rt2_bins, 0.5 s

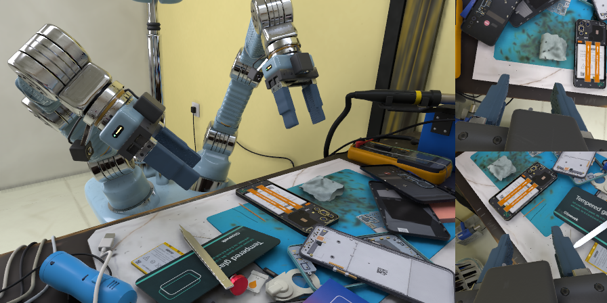R 651 -247 840, 40 64 -65, 85 -53 0, 56. L 625 19 872, 53 -2 -85, -5 -100 0, 60. Camera 1040 -453 1031, -76 54 -35, 57 82 2

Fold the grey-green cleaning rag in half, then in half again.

1 128 128 128 128 128 128 104 128 128 128 128 128 128 93
